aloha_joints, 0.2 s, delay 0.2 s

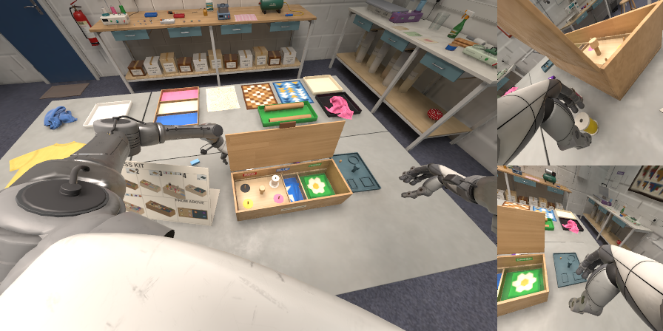R joints 94 93 -135 126 9 -27 123, 546 -371 316, 4 25 -97, 98 -17 0, 49, tips 13 18 134, 25 83 135, 7 84 135, -11 84 131. L joints 44 54 -69 81 108 -43 -67, 595 294 61, -1 0 -100, -18 98 0, 51, tips 13 -17 134, 25 -85 136, 6 -84 135, -11 -85 131. Torso joints 912. Base. Head 20 54. Camera 124 25 800, 54 20 -82, 34 -94 0
[0.762, 0.949, -1.197, 1.412, 1.879, -0.750, -1.162, 0.49, 0.013, -0.017, 0.134, 0.025, -0.085, 0.136, 0.006, -0.084, 0.135, -0.011, -0.085, 0.131, 1.635, 1.618, -2.358, 2.202, 0.149, -0.469, 2.146, 0.47, 0.013, 0.018, 0.134, 0.025, 0.083, 0.135, 0.007, 0.084, 0.135, -0.011, 0.084, 0.131, 0.912, 0.000, 0.000, 0.000, 0.351, 0.951]

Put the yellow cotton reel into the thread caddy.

[0.751, 0.925, -1.199, 1.374, 1.884, -0.744, -1.193, 0.49, 0.013, -0.016, 0.134, 0.025, -0.085, 0.136, 0.006, -0.085, 0.136, -0.011, -0.085, 0.131, 1.634, 1.618, -2.358, 2.202, 0.148, -0.469, 2.146, 0.47, 0.014, 0.018, 0.134, 0.025, 0.083, 0.135, 0.007, 0.084, 0.135, -0.011, 0.084, 0.131, 0.912, 0.000, 0.000, 0.000, 0.351, 0.951]
